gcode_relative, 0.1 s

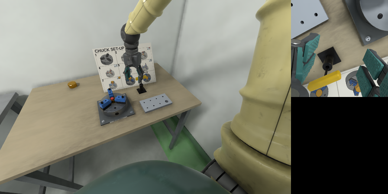R 653 -157 167, 0 0 -100, 65 76 0, 71. Base. Head -21 44. Camera 127 -29 522, 67 -26 -69, -36 -93 0

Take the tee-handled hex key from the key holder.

G91 G1 X9.6 Y-11.2 Z-1.2 A0.3 B0.2 C8.5 S99.8
